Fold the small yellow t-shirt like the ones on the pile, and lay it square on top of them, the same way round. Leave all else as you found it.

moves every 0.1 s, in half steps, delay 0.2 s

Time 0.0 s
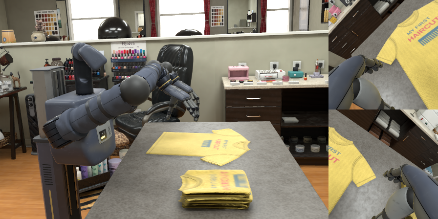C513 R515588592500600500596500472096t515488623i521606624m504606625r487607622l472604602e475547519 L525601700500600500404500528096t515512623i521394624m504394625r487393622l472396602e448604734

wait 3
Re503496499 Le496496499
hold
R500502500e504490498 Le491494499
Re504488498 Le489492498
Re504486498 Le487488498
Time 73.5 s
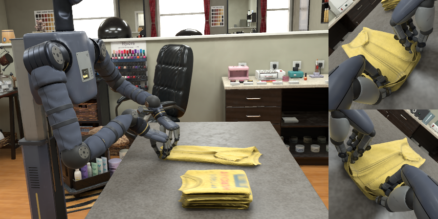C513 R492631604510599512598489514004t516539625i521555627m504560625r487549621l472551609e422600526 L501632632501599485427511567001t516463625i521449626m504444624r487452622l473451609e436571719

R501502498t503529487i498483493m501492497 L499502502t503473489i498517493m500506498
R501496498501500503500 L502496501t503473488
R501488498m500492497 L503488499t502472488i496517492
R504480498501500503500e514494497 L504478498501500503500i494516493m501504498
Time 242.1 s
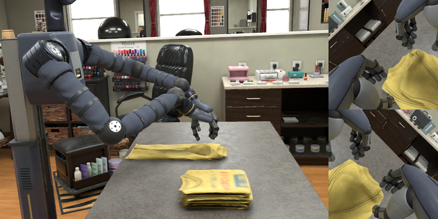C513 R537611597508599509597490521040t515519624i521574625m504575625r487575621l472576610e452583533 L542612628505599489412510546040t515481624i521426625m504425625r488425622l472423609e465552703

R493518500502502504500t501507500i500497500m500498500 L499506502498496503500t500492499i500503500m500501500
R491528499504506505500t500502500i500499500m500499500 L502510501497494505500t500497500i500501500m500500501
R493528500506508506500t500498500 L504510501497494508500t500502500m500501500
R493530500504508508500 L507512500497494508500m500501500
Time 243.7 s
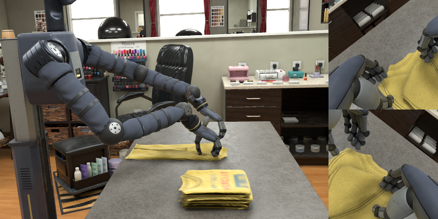C513 R539628596497598518600502508038t515520624i521573625m504573625r487574621l472576610e451585538 L550622627493598483406498533038t515479624i521427625m504427625r488426622l472424609e469556692

R526502493 L514508500
R527502496 L514508497
R527502496 L512508496
R525500498 L509508497
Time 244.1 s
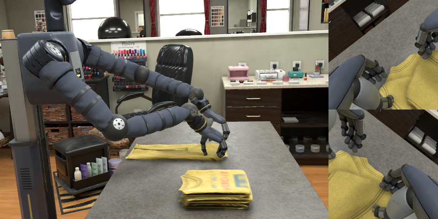C513 R546629595497598518600502508038t515520624i521573625m504573625r487574621l472576610e454582541 L554625627493598483406499533038t515479624i521427625m504427625r488426622l472424609e471557688

R522500495 L509506497
R522500495 L508506498
R522502495 L506504499
R521500497 L506504499
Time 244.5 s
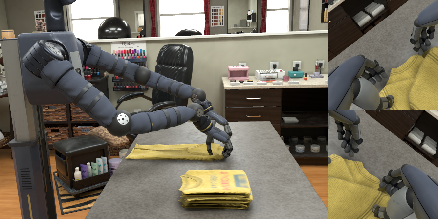C513 R551629594497598518600502508038t515520624i521573625m504573625r487574621l472576610e458579543 L557626626493598483406499533038t515479624i521427625m504427625r488426622l472424609e472558684

R517500497
R514498497 L503502499
hold
hold
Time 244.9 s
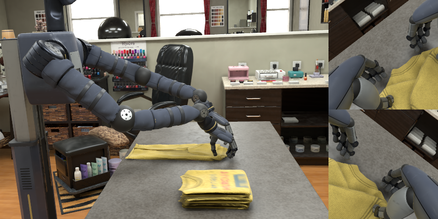C513 R555629594497598518600502508038t515520624i521573625m504573625r487574621l472576610e461576546 L558627626493598483406499533038t515479624i521427625m504427625r488426622l472424609e472558682

hold
R498504499 L496504499
R497508498501500503500 L493512500501500503500
R494510498 L493516500
R494508501501500503500 L494514498499500504500
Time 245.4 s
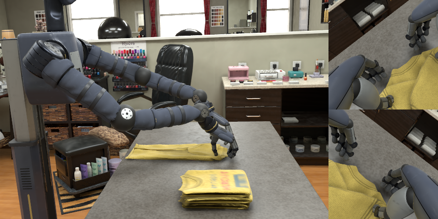C513 R556629593497598518600502508038t515520624i521573625m504573625r487574621l472576610e461575546 L558627626493598483406499533038t515479624i521427625m504427625r488426622l472424609e472558682

R493508500 L493512500
R494508501501500503500 L493512500501500503500
hold
hold
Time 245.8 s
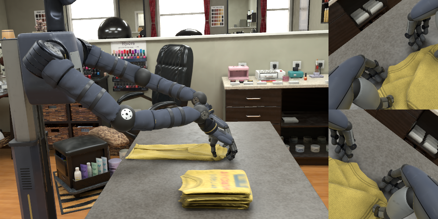C513 R555631593495598518600504508038t515520624i521573625m504573625r487574621l472576610e461575546 L556630626490598483406496533038t515479624i521427625m504427625r488426622l472424609e472559681

R498504499 L500502500
hold
Rt499499501
hold
Rt500504500i500496500m500496500r500496500l500496500 Lt500496500i500504500m500505500r500505500l501506500
Rt500506499
Ri500496500m500496500r500496500l500496500 Lt500496500i500504500m500505500r500506500l500505500
Rt500504500i500496500m500496500r500496500l501495500 Lt500497500i500504500m500504500r500505500l500505500
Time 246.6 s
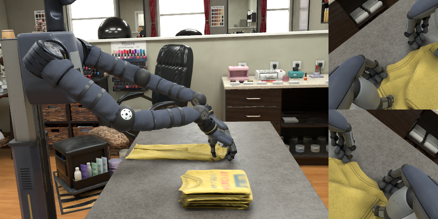C513 R554631593494598519600504508036t515521625i521572625m504573625r487573621l472575610e461575546 L556631626490598484406496533036t515479624i521428625m504428625r488427622l472426609e472560681

Ri500496500m500496500r500496500l501495500 Lt500497500i500504500m500504500r500506500l500505500
Rt500503500i500496500m500496500r500496500l500495500 Lt500496500i500504500m500504500r500506500l500505500
Rt500504500i500496500m500496500r500496500l500494500 Lt500496500i500504500m500504500r500506500l500505500
Rt500505500i500496500m500496501r500496500l500494500 Lt500496500i500504500m500504500r500506500l500505500
